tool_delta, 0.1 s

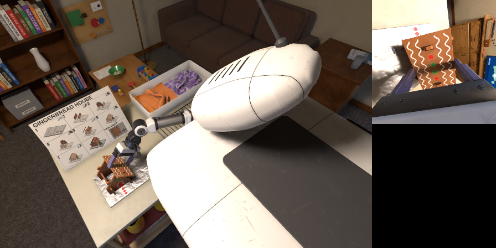R -363 904 496, -55 71 -45, -53 -71 -46, 96. Base. Camera 1816, -3 77 63, 100 4 0

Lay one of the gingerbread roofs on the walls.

R500500500500500500514 B500500500
